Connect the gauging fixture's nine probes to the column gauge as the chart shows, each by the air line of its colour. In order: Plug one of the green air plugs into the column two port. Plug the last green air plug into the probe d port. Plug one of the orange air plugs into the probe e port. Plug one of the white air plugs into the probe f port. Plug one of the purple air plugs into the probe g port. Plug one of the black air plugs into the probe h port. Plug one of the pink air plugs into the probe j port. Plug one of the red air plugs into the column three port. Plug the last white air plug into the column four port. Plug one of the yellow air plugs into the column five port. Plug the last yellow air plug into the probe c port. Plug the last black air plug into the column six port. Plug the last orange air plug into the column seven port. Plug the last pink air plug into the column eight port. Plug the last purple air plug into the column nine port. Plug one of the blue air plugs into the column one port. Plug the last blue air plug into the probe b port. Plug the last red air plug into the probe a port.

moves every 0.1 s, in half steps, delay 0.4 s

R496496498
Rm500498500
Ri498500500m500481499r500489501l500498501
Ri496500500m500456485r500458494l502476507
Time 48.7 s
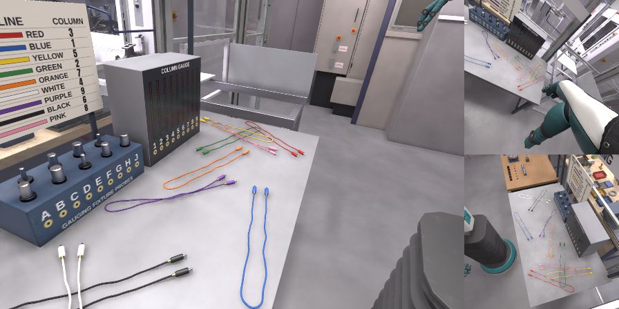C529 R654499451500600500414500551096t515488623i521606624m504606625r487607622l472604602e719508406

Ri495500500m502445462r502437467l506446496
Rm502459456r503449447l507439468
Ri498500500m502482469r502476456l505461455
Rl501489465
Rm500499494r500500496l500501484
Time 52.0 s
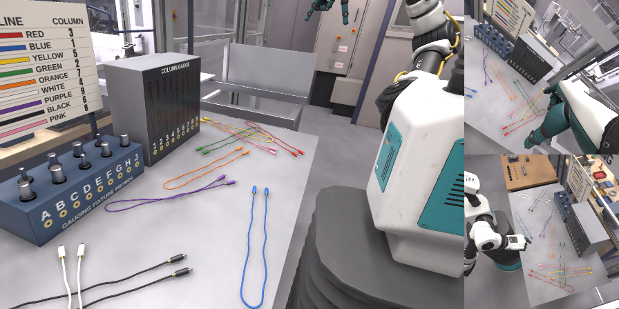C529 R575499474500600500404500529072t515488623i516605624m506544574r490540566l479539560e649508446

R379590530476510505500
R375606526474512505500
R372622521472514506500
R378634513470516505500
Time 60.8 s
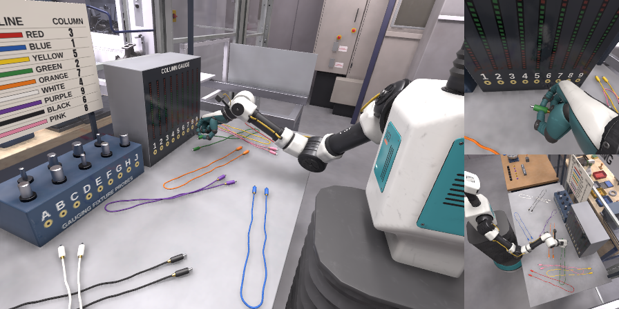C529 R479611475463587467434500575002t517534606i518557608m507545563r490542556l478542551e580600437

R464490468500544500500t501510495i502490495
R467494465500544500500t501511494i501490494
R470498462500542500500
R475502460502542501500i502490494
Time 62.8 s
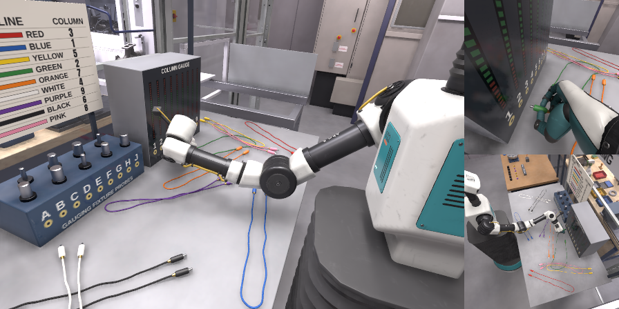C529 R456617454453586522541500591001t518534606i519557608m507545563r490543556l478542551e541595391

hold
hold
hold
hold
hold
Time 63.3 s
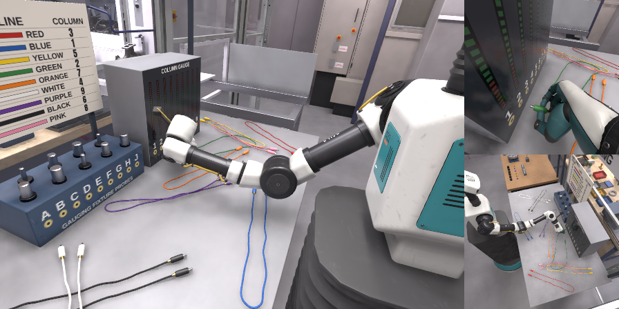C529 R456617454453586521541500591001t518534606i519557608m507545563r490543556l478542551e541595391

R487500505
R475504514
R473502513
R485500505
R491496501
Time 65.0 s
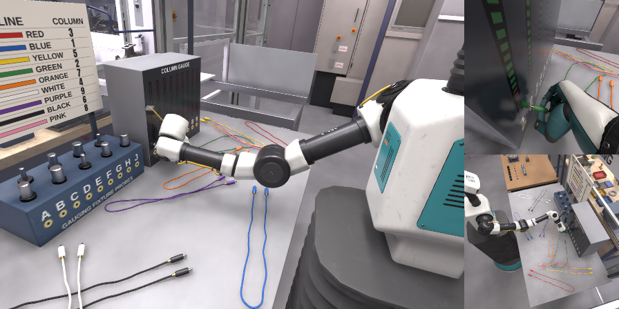C529 R450618457453586521542500591001t517535606i519557608m507545563r490543556l478542551e536588394

R492490494t503518490i504481487
R490490498
R486490498
R483490499
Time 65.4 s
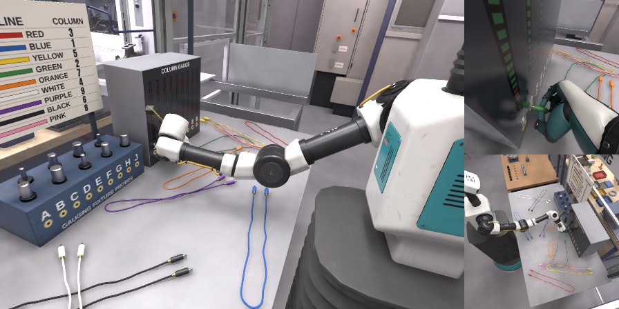C529 R450618457453586521541500591001t517535606i518557608m507545563r490543556l478542551e536588394

R481490499
R484490498
R491490496
R502494494
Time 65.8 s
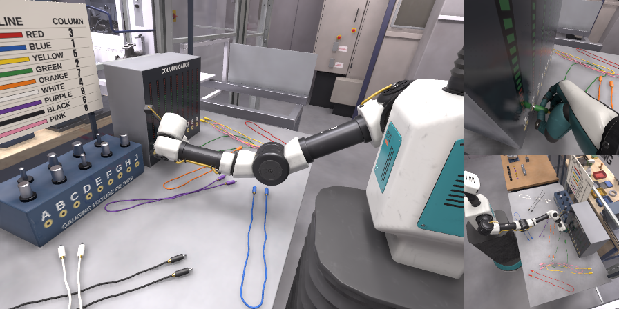C529 R449617457454586522542500591001t516535606i518557608m507545563r490543556l478542551e535587395

R506494496
hold
R504494495
hold
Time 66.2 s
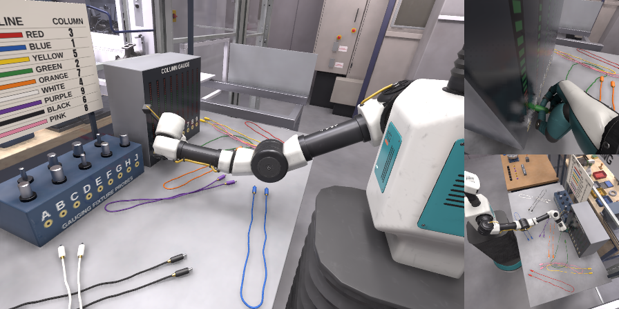C529 R448617458453586522542500591000t516536606i518558609m507545563r490543556l478542551e534585395

hold
R502494496t501509496i502489494
R500494496t499500500i500499500
R502492496t500498500i500502500
R504488495t500495501i499504499
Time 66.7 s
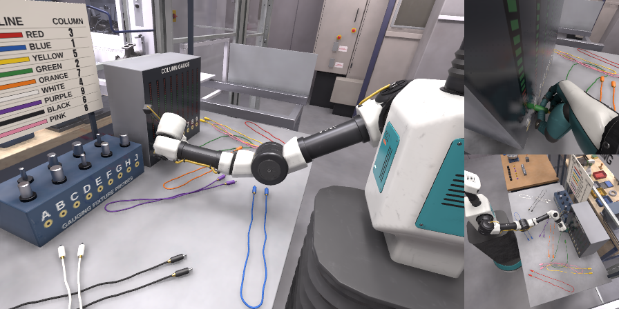C529 R448617457453586521541500591000t517535606i518557609m507545563r490543556l478542551e535587395

R509482495t500493500i499508499m500499503r500499502l500499501
R514476497t501495501i499507499m500500506r500500504l501497503
R524468504500490500500t501498500i500504500m500500506r500499505l501498505
R534466512500476500500m500500506r500497505
R535470519500466500500i500499500m500499505r500497504l500500502
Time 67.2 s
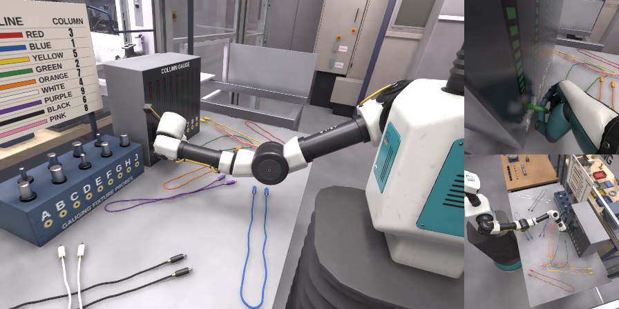C529 R448616457453586521541500591004t516533606i518559609m507545563r490543556l478542551e535586395

R532478522500462500500m500499504r500498503l500500502
R527484524501462498500r500500502
R527486528501462498500r500500502
R528490531500462500500m500500501l500500502
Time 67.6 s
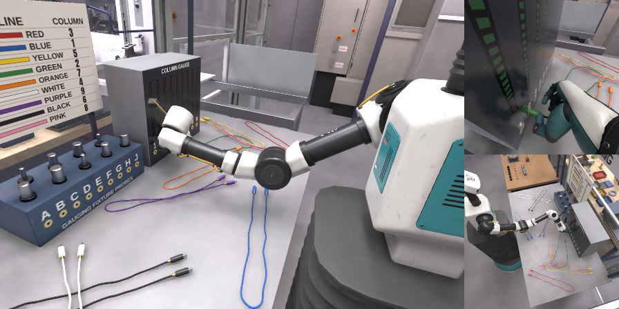C529 R452611458451586518535500594011t517529607i518566608m507544570r490541561l479539555e538591395

R530492532500460500500r500501502
R531494534500460500500r500501501
R530494536501460498500l501500501
R530496538501462498500
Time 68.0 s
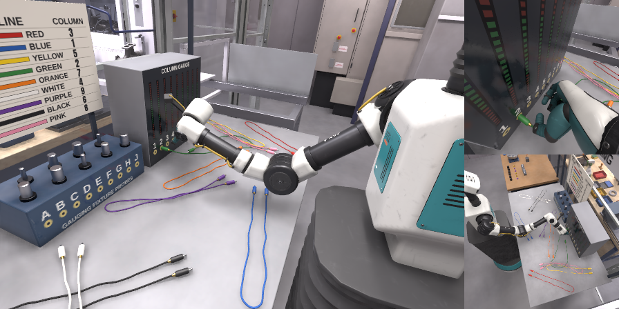C529 R458608463449586505510500599010t517529607i517565608m507543573r490540565l478539557e546598400

R530496538500462500500
R530500538500460500500
R530500536500460500500
R528502533500460500500
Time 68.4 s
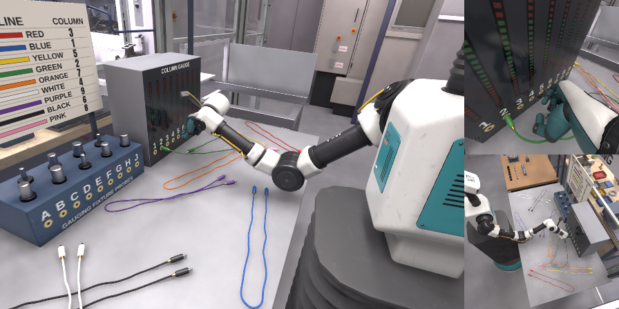C529 R463608469450586491483500599010t517529607i517565608m507543574r490540566l478539559e555602412

R526504532500460500500
R523506529500462500500
R519506527500462500500
R517508522500462500500
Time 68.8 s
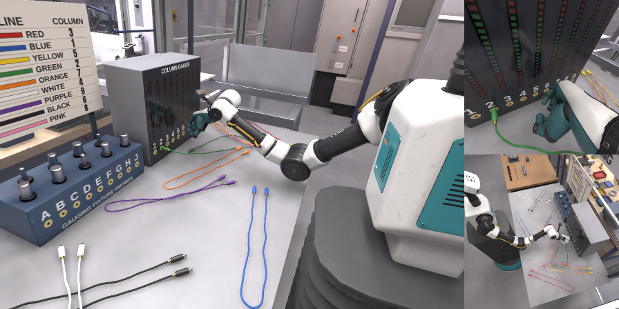C529 R469609477455587478457500590010t517529607i517565608m507543574r490540566l479539559e564601425

R514510519502462501500
R511518511502468501500
R508522508500478500500
R504522500500488500500
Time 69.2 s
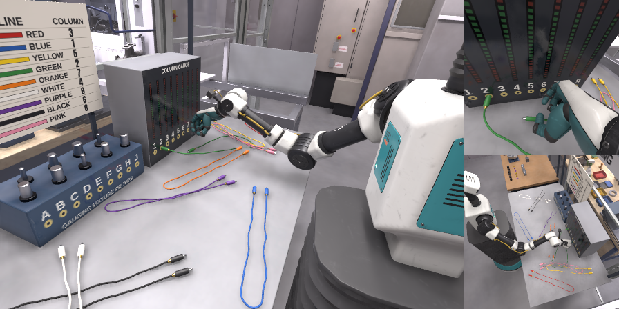C529 R474611482462587467435500576010t517529607i517565608m507543574r490540566l479539559e571596436

R502514496
R500506494
R500500496
hold
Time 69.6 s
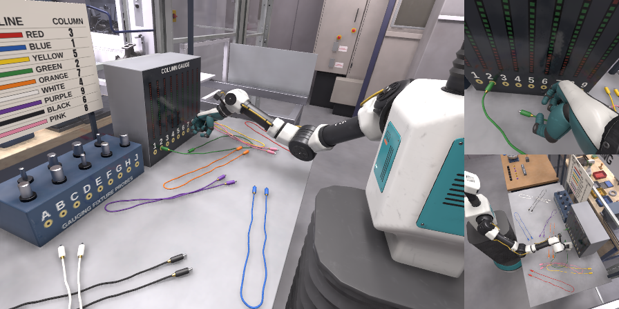C529 R476615485470587460420500560010t517529607i517565608m507543574r490540566l479539559e572591441

hold
hold
R487514479
R474532463
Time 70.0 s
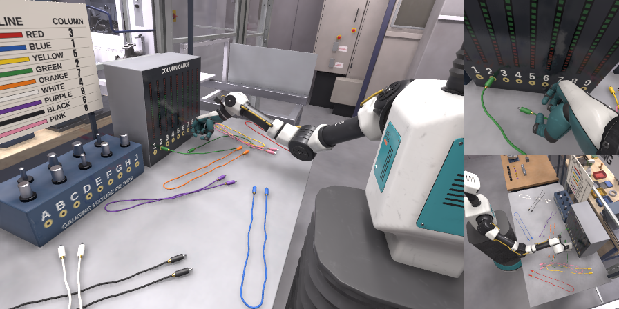C529 R476617485471587460419500559010t517529607i517565608m507543574r490540566l479539559e572592441

R470544457
R477540467
R487532479500502500500
R496526490
R500516496
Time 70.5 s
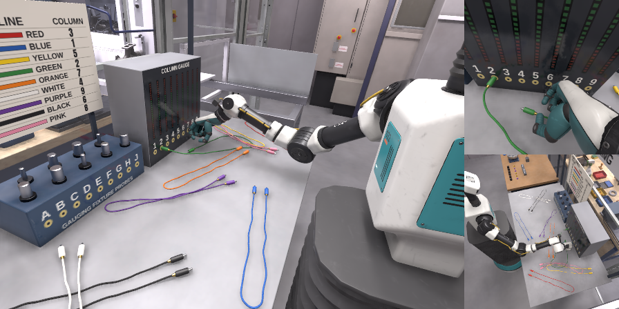C529 R473620482471587460419500559010t517529607i517565608m507543574r490540566l479539559e570593438

R502510496
hold
hold
hold
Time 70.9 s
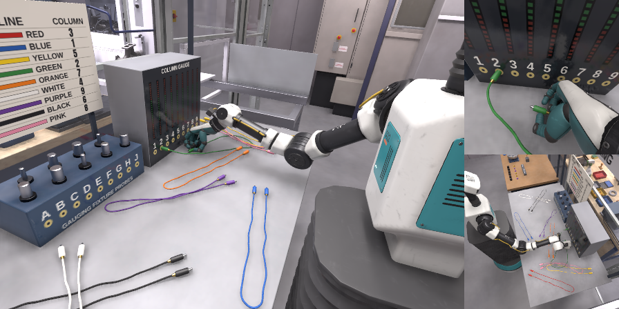C529 R470628478471587460420500559010t517529607i517565608m507543574r490540566l479539559e568596434

Rt500505500i501495500
hold
R502502496
Ri500495500
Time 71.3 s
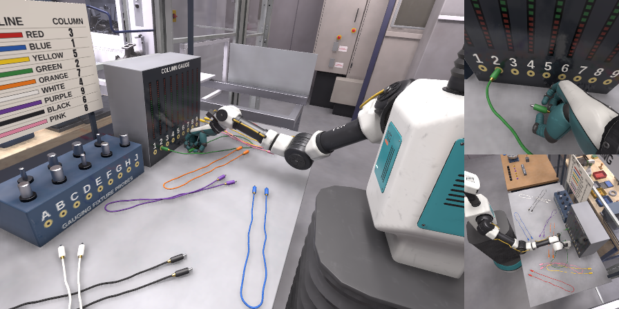C529 R470629478470587460420500559010t518529606i518565608m507543574r490540566l479539559e567596434

R502500496
R502498496t499497500i499500500
Rt500503498i501496498m500501499r500500499l500500499
R502496496t500508496i501492496m500500497r500500497l500500497
